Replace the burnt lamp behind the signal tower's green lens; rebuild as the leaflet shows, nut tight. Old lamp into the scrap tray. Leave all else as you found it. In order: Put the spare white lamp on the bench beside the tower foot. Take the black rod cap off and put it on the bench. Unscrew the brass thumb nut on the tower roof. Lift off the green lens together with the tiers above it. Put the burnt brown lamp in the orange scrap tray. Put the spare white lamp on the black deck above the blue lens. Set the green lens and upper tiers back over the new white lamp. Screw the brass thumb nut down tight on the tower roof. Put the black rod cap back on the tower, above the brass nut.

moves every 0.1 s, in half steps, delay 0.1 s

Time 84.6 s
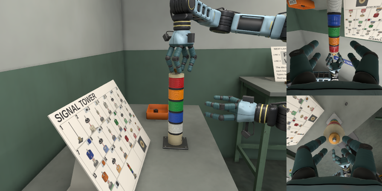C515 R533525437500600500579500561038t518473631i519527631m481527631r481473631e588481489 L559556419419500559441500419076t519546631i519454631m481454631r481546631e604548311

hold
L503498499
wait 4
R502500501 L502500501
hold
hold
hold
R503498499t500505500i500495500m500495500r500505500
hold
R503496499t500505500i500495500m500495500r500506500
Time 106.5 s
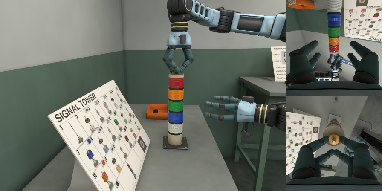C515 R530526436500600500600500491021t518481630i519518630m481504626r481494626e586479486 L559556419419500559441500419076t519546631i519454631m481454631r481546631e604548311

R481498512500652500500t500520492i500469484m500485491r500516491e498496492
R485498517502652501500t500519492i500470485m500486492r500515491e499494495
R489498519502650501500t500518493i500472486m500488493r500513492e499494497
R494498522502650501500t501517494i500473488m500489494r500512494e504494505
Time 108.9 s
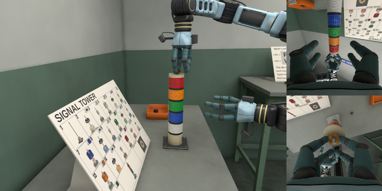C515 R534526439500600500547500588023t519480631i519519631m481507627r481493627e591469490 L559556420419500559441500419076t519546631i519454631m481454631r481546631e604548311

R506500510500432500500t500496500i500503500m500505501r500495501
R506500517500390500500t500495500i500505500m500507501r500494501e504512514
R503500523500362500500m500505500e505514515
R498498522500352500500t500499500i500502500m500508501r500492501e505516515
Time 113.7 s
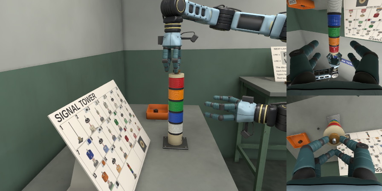C515 R526526443500600500451500413020t519482630i519518631m481505626r481496625e588477489 L559556420419500559441500419076t519546631i519454631m481454631r481546631e604548311

R521496512500640500500e511492516
R522496510501634498500e511492513
R520496505501610498500e508492510
R517496503500584500500e504492505
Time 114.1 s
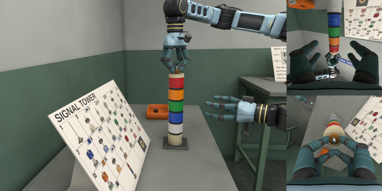C515 R529526445500600500403500476020t519482630i519518631m481505626r481496625e590476492 L559556420419500559441500419076t519546631i519454631m481454631r481546631e604548311

R513496501498564499500
R512496500498556499500
R512496500498554499500
R513496498500554500500
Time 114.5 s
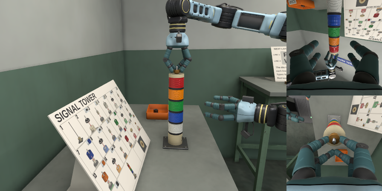C515 R531526445500600500401500515020t518482630i519518631m481505626r481496625e591475493 L559556419419500559441500419076t519546631i519454631m481454631r481546631e604548311

R503498499500494500500
R498498496500476500500
hold
R501498494
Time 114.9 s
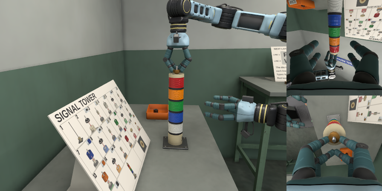C515 R531526446500600500402500518019t519482630i519518631m481505626r481496625e591476493 L559556420419500559441500419076t519546631i519454631m481454631r481546631e604548311

hold
R502498497500500500500
hold
hold
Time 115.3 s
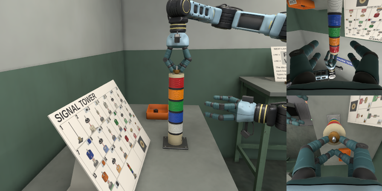C515 R531526446500600500402500518019t519482630i519518631m481505626r481496625e591476493 L559556420419500559441500419076t519546631i519454631m481454631r481546631e604548311

hold
Rt499533481i500452461m500467471r500532472
R501498494t500516494i500474488m500483490r500517490
R502498492500496500500t500499500i500501500m500501500r500499500
Rt500497500i500503500m500504500r500496500
Rt500496500i500504500m500506500r500494500
R501500494t500494500i500505500m500512502r500487502
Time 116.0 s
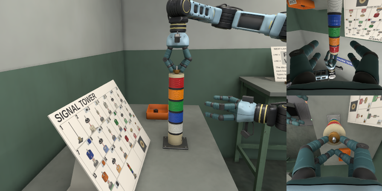C515 R531526446500600500401500517026t519479630i519521631m481508627r481493626e591476493 L559556420419500559441500419076t519546631i519454631m481454631r481546631e604548311

Rt500494501i500504500m500513504r500485504
Rt500498501m500512504r500487504
Ri500501500m500508503r500491503
Rm500505501
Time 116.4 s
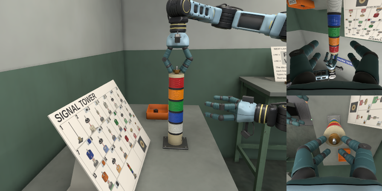C515 R531526445500600500401500516035t519474631i519525631m481521630r481479630e591476493 L559556419419500559441500419076t519546631i519454631m481454631r481546631e604548311

Rr500497501
hold
R503498499
R503484499
R503464499
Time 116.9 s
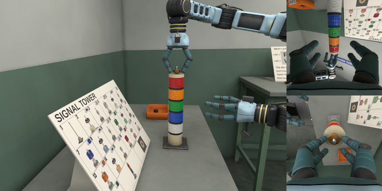C515 R531526445500600500401500516034t519475631i519525631m481525631r481476631e591476493 L559556420419500559441500419076t519546631i519454631m481454631r481546631e604548311

R503444506500504500500
R506434517500512500500
R507444539500524500500
R508462558498536499500
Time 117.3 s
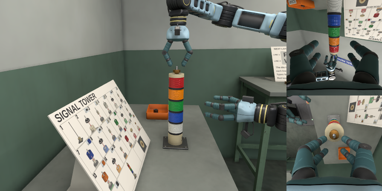C515 R531518447500600500402500520034t519475631i519525631m481525631r481475631e593472493 L559556419419500559441500419076t519546631i519454631m481454631r481546631e604548311

R506504577499542497500
R501546589501546494500e524520538
R499592588502540492500e521532535
R497624580503532495500
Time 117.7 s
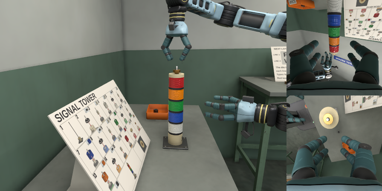C515 R532519460502600500410502543034t519475631i519525631m481525631r481475631e597475499 L559556420419500559441500419076t519546631i519454631m481454631r481546631e604548311

R499644564502520497500
R500656551
R502662540501502503500e505560515
R501666533500496504500
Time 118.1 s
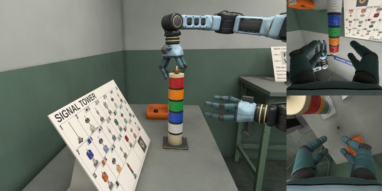C515 R531544471505600500416504554034t519475631i519525631m481525631r481475631e598485503 L559556420419500559441500419076t519546631i519454631m481454631r481546631e604549311

R502666529500494507500
R501666526500492507500
R502656524
R502642520499494506500e491558483
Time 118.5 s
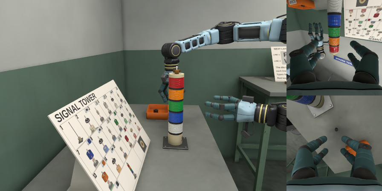C515 R531572477502600500414502551034t519475631i519525631m481525631r481475631e598497503 L559556420419500559441500419076t519546631i519454631m481454631r481546631e603549311

R502614513
R501584505500496504500
R503552499
hold
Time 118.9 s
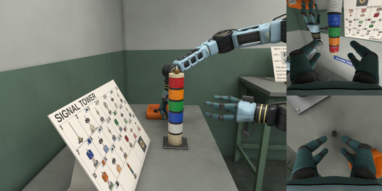C515 R531592479501600500413501550034t519475631i519525631m481525631r481475631e596503500 L559556420419500559441500419076t519546631i519454631m481454631r481546631e604548311

hold
hold
hold
hold
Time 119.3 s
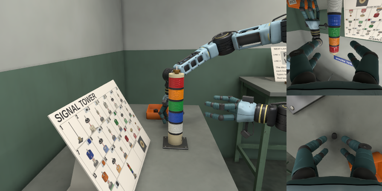C515 R531593479500600500413500549034t519475631i519525631m481525631r481475631e596504500 L559556420419500559441500419076t519546631i519454631m481454631r481546631e604548311

hold
R500510500t500505500i500495500m500496500r500504500
R502522501
R503532502m500496500r500504500
R503530502t500502499i500495498m500496499r500504499
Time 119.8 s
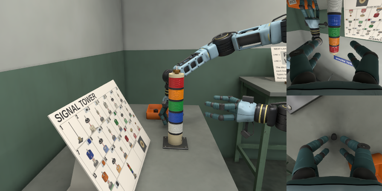C515 R531596479500600500413500549025t519480631i519521631m481522631r481479631e596506499 L559556420419500559441500419076t519546631i519454631m481454631r481546631e604548311

R503520502t499500500i500499500m500501500r500500501
Rm500499500r500501500
Rt500500501m500500501
R503500499t500504500i500496500m500496500r500505500
